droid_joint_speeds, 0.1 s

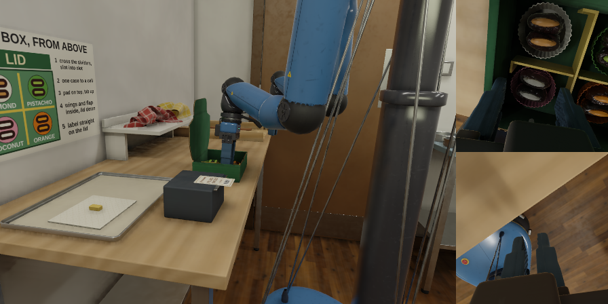R joints 47 -10 119 3 -104 -31, 295 -427 880, 8 -2 -100, -26 -97 0, 14. L joints -44 1 101 -7 -107 52, 345 -3 848, 2 15 -99, 18 -97 -14, 58. Torso joints 737. Base. Camera 41 814 1100, 34 -91 -24, -94 -35 3

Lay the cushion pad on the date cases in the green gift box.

[0.00, 0.00, 0.00, 0.00, 0.00, 0.00, 0.85, 0.06, -0.02, 0.31, 0.03, -0.26, -0.09, 0.39, 0.000, 0.000, 0.000, 0.00]
